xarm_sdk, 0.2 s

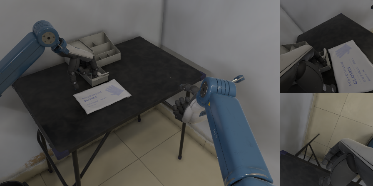R 868 41 71, 32 90 -29, 0 -31 -95, 36, tips 15 24 176, 30 84 178, 6 79 178, -17 82 173, -39 88 155. L 613 421 36, -8 -15 -98, -99 -13 10, 46, tips 21 -20 176, 21 -113 178, 9 -62 105, -14 -57 94, -30 -56 84. Camera 264 -392 683, 49 59 -64, 78 -63 2
right.set_servo_cartesian([867.8, 41.4, 71.1, -107.2, -5.6, -18.0])
right.set_gripper_position(224)
right.move_thumb(15.1, 24.5, 176.1)
right.move_index(29.9, 84.4, 177.7)
right.move_middle(5.7, 78.9, 177.7)
right.move_ring(-17.3, 81.7, 173.1)
right.move_little(-38.8, 87.8, 154.8)
left.set_servo_cartesian([613.3, 420.7, 36.1, 174.1, -8.1, -81.4])
left.set_gripper_position(289)
left.move_thumb(21.0, -19.8, 176.5)
left.move_index(21.2, -113.2, 177.6)
left.move_middle(9.0, -61.7, 105.3)
left.move_ring(-13.9, -57.4, 93.5)
left.move_little(-30.3, -55.5, 84.5)

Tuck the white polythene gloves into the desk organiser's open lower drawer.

right.set_servo_cartesian([867.9, 41.3, 71.0, -107.2, -5.7, -18.1])
right.move_middle(5.7, 79.0, 177.7)
right.move_ring(-17.3, 81.8, 173.1)
right.move_little(-38.7, 87.9, 154.8)
left.set_servo_cartesian([613.5, 420.6, 45.6, 174.5, -8.2, -81.5])
left.move_thumb(21.1, -20.0, 176.5)
left.move_index(21.1, -113.3, 177.6)
left.move_middle(8.9, -61.2, 104.8)
left.move_ring(-13.9, -57.2, 93.2)
left.move_little(-29.8, -55.8, 83.7)
